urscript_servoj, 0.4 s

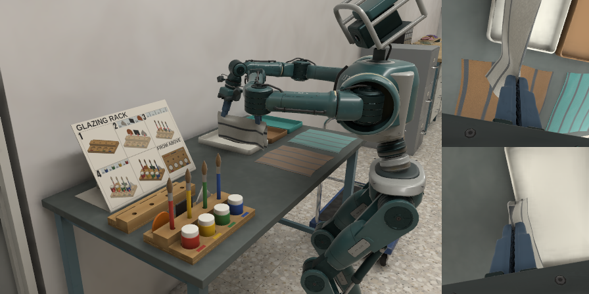R joints 90 25 -84 68 80 -82 -121, 626 -144 163, 26 5 -96, -26 -96 -12, 2. L joints 90 12 -87 88 93 -71 -118, 457 -92 164, 4 -37 -93, -25 -90 35, 2. Torso joints 362. Base. Camera 50 1388 614, 34 -87 -35, -93 -36 -1
servoj([1.5649, 0.4410, -1.4675, 1.1902, 1.3888, -1.4318, -2.1137]) # right
rq_move(250) # right
servoj([1.5784, 0.2037, -1.5179, 1.5360, 1.6265, -1.2417, -2.0557]) # left
rq_move(250) # left
set_torso([0.362])
set_base([0.000, 0.000, 0.0000])

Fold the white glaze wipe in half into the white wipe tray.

servoj([1.5336, 0.5400, -1.4458, 1.1573, 1.3685, -1.3657, -2.2337]) # right
rq_move(255) # right
servoj([1.5334, 0.0436, -1.5046, 1.3372, 1.5862, -1.1712, -2.0868]) # left
rq_move(255) # left
set_torso([0.367])
